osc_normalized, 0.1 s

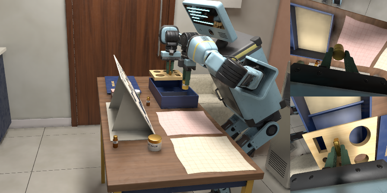R 394 -121 126, 0 0 -100, 100 1 0, 13. L 395 190 162, 0 1 -100, 0 100 1, 31. Base. Camera 859 1498 589, -18 -92 -35, -98 18 4

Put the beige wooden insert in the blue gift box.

[0.000, 0.063, -0.005, 0.000, 0.000, 0.000, 0.99, 0.000, 0.000, 0.000, 0.000, 0.000, 0.000, 0.54, 0.000, 0.000, 0.000]
